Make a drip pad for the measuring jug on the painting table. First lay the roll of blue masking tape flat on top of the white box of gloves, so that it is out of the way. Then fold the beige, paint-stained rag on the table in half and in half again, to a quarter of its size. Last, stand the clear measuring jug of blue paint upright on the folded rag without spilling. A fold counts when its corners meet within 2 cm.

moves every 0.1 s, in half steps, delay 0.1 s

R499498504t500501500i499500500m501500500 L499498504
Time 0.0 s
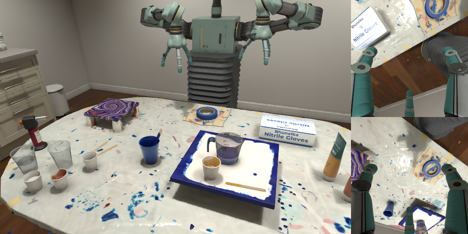C528 R500573538500600500592500461142t500418647i571541647m429541647e464522599 L597567533500600500408500539142t500582647i571459647m429459647e661527556

R500504510500496500500t500509500i492496500m508496500 L485508503500494500500
R500514520500490500500t500512500i490494500m510494500 L463526502500484500500
R500528537500482500500t500511500i491494500m509494500 L428554503500470500500
R499544551500474500500t500508499i491495499m509495499 L395580502500458500500
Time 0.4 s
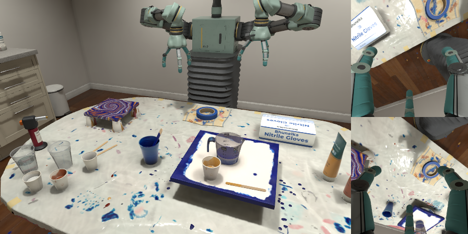C528 R501575540500600500594500465125t500430647i561535647m439535647e463522600 L593570533500600500406500533142t500582647i571459647m429459647e658528553

R499554561500468500500t500506500i491495500m509495500 L372598503500448500500
R502560568500464500500t500505500i491495500m509495500 L360608502500444500500
R503560570500464498500t500506500i490494500m510494500 L358610504500440500500
R503560570500464498500t500507500i490494500m510494500 L358612504498440502500
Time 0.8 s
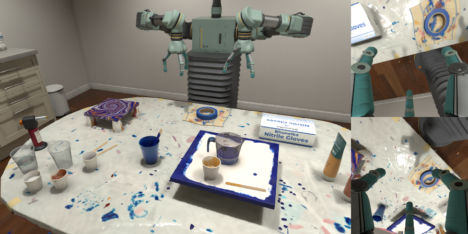C528 R501584549499600500598500481104t500437647i550529647m450529647e455527604 L573586532501600501400501506142t500582647i571459647m429459647e641538544

R503560570500464498500t500508500i490494500m510494500 L358612504498440502500
R503560570500462500500t500508500i490494500m510494500 L358612504498440502500
R502558566500464500500t500508500i490494500m510494500 L366606504500442502500
R501550560500468500500t500508500i490494500m510494500 L381594503500448502500
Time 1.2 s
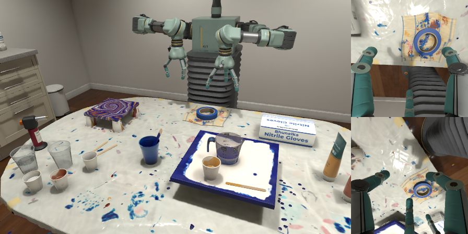C528 R501593559500600500600500501079t500447647i538522647m462522647e449533607 L552603532501600500403501475142t500582647i571459647m429459647e621550538

R504540548500474500500t500508500i489494500m511494500 L403576503500458502500
R502530537500482500500t500511500i489494500m511494500 L428556503498470502500e423554504
R503520525500488500500t500512500i490494500m510494500 L453536502498480500500
Rt500512500i495497500m505497500
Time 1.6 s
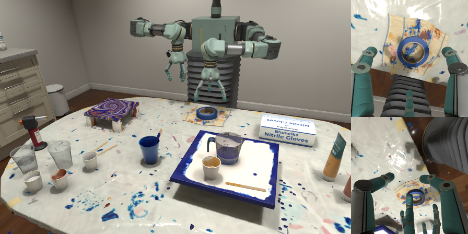C528 R501599566500600500599500512052t500459647i526515647m474515647e446537610 L539614532500600500410500457142t500582647i571459647m429459647e608558538

Rt500512500i496498500m504498500
Rt500503499i498499499m502499499
Rt500506498i489494496m511494496 L502498502500500502500
Rt500504500i499500500m501500500 L502498502
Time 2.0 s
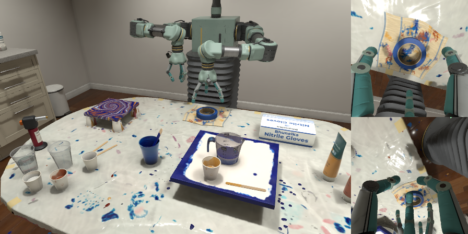C528 R501600566500600500599500514037t500468646i521512646m479512646e446537610 L537615532501600500411501455142t500582647i571459647m429459647e607559538

Rt500503501
Rt500503501m495502502
hold
R502496502
R503494505i501500500 L501496504
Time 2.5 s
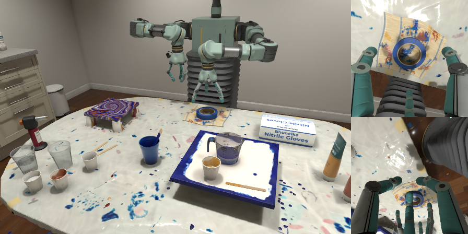C528 R501600566500600500599500514036t500474647i522513647m478513647e446537610 L537615532500600500411500455142t500582647i571459647m429459647e607560538

L503494505
hold
L502496502
hold
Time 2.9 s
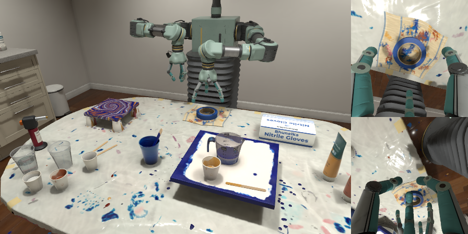C528 R501600567500600500599500514036t500474647i522513647m478513647e446537610 L537615532500600500411500455142t500582647i571459647m429459647e607560538

hold
L500516502t500495500i496503500m504503500
L500536500
L500566500t500495500i496502500m504502500
L500586500t500496500i496502500m504502500
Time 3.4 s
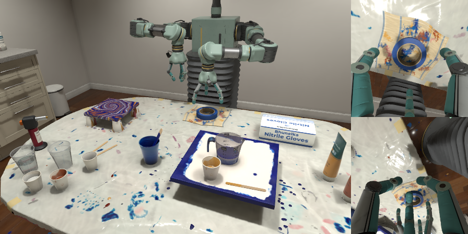C528 R501600567500600500599500514036t500474647i522513647m478513647e446537610 L537619532500600500411500455138t500577647i567462647m433462647e607562539

L500592500t500499501i497501501m503501501
L500584500t500491502i487508503m513508503
L502566500t500500501i497501501m503501501
L502548500t500492501i488507502m512507502
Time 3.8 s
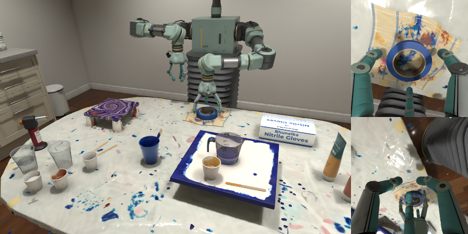C528 R501600567500600500599500514036t500474647i522513647m478513647e446537610 L537632531500600500411500455121t500571648i558466649m442466649e607571540

L500530500t500503498i506497498m494497498
Lt500498500i498501500m502501500
L500504502t500505498i508495497m492495497
Li505497498m495497498
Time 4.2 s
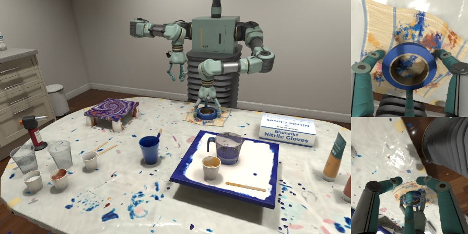C528 R501600567500600500599500514036t500474647i522513647m478513647e446537610 L537637531500600500411500455122t500571648i559466648m441466648e607573541

hold
hold
Lt500487500i493504500m507504500
Lt500485500i490506500m510506500
Lt500488500i490506500m510506500
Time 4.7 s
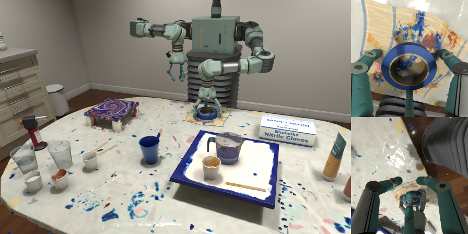C528 R501600567500600500599500514036t500474647i522513647m478513647e446537610 L537637531500600500411500455121t500567647i560465647m440465647e607573541

Lt500495500i490506500m510506500
Lt500504500i499501500m501501500
Lt500498502i488507501m511507501
Lt500486501i476514499m524513499
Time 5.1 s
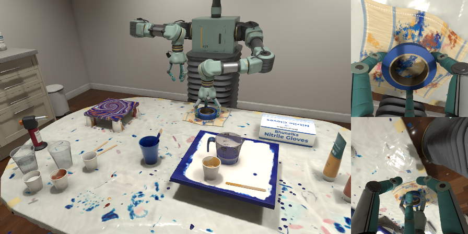C528 R501600567500600500599500514036t500474647i522513647m478513647e446537610 L537637531500600500411500455107t500562647i554470646m447470647e607573541

Lt500478500i466519495m534518495
Lt500478499
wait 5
R511500498 L504468499
R522504494 L509436496
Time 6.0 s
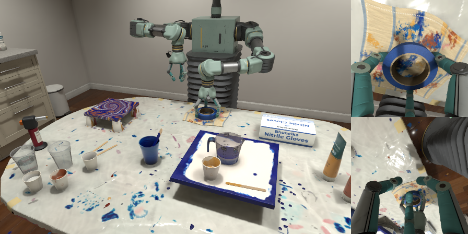C528 R501600567500600500599500514036t500474647i522513647m478513647e446537610 L537636531500600500411500455102t500561648i551472647m449472647e607573541

R539508490 L519390488
R552512489 L535364479500498500500e524418485
R560514487 L565370457500486500500
R562516487 L594394436500474500500
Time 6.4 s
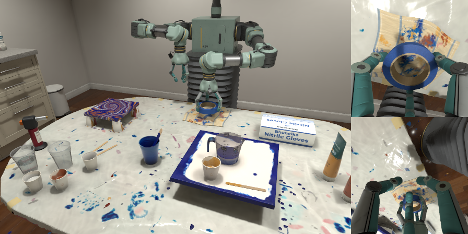C528 R506601565500600500599500514036t500474647i522513647m478513647e450538605 L540622529500600500411500454102t500561648i551472647m449472647e611562538

R563516485 L620432418500462500500
R563516485 L637462407500456500500
R563516485 L644480400500454498500
R563516485 L647488399500452498500
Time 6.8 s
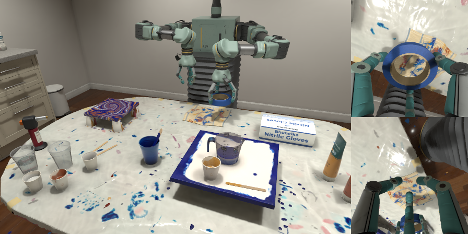C528 R516604563500600500599500514036t500474647i522513647m478513647e457540599 L558611517500600500421500439102t500561648i551472647m449472647e627556539

R563516485 L647490399500454498500
R563516485 L647492399500454500500
R562516487 L647492399500454500500
R562516487 L647492399498454500500e546498514
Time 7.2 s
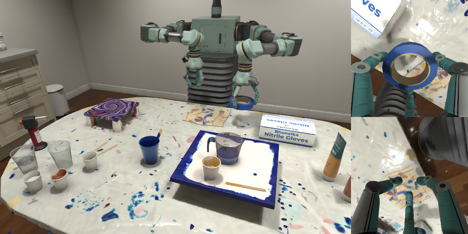C528 R526607560500600500599500514036t500474647i522513647m478513647e465542593 L580610501500600501438501421102t500561648i551472647m449472647e639554542

R560516487 L645496399498456500500i467516495e527502508
R558516486 L642500402498460500500
R554512487 L630508412500472498500
R547512490 L613514424
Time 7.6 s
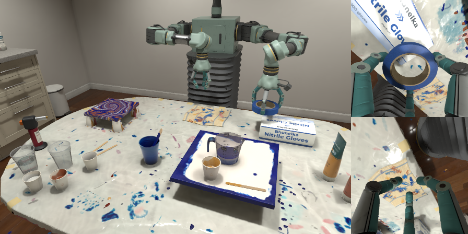C528 R535610558500600500599500514036t500474647i522513647m478513647e473545589 L602610486500600501458500409102t500561647i551471647m449472647e643554544

R536508494 L586516443498492498500
R526506495 L562514460
L538508477
R508500500 L519502490498500500500
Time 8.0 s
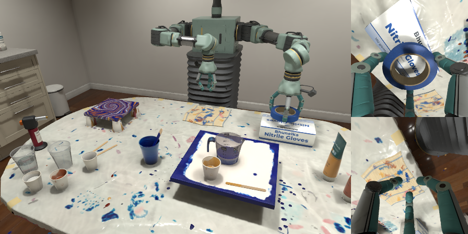C528 R541611556500600500599500514036t500474647i522513647m478513647e478546587 L616613477500600501463501407102t500561647i551471647m449472647e641554543

hold
hold
L499496504
hold
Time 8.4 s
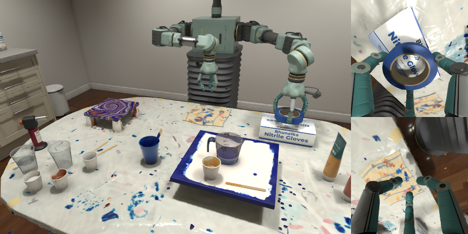C528 R542612556500600500599500514036t500474647i522513647m478513647e478546587 L618614475500600500463500407102t500561647i551471647m449472647e641554543

hold
hold
R497498503 L497496505
R497496505 L497494505
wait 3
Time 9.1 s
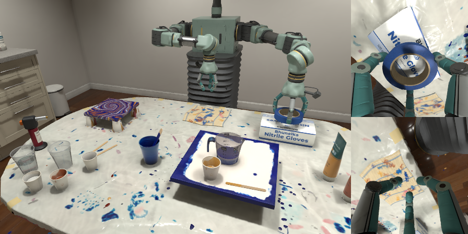C528 R541611556500600500599500514036t500474647i522513647m478513647e478546587 L618614476500600500463500407102t500561647i551471647m449472647e641554543

hold
L499514504
L500530502
L500536502
L500530500
L500518502
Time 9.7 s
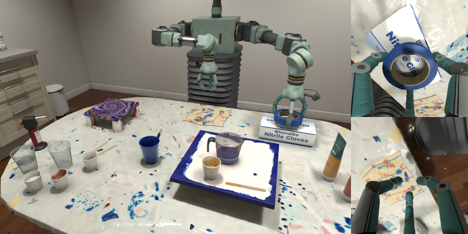C528 R541611556500600500599500514036t500474647i522513647m478513647e478546587 L618618475500600500463500407102t500561647i551471647m449472647e640557543

L500510502
hold
hold
hold
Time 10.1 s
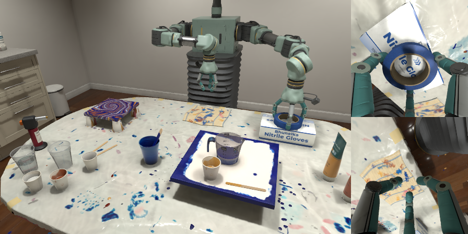C528 R541611556500600500599500514036t500474647i522513647m478513647e478546587 L618620475500600500463500407102t500561647i551471647m449472647e640558542

Lt500485501i475513498m525512498
Lt500495500i491504500m509504500
Lt500501500i501500500m499500500
Lt500502500i502499500m498499500
Lt500503500i502498500m497498500
Lt500504500i503498500m497498500
Lt500510499i509494500m491494500
Lt500508499
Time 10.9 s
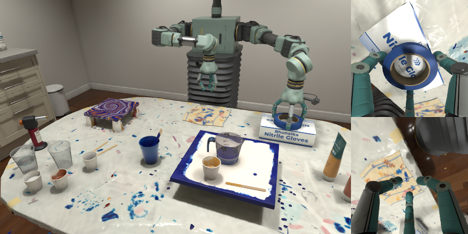C528 R541611556500600500599500514036t500474647i522513647m478513647e478546587 L618620475500600500463500407112t500566647i555469647m445470647e640558542

hold
Lt500501500
Lm499499500
hold
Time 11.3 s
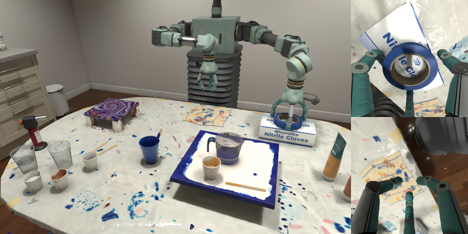C528 R541611556500600500599500514036t500474647i522513647m478513647e478546587 L618620475500600500463500407128t500573647i562465647m438465647e640558542

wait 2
L499494506
L499478506
L499458506
L499434504
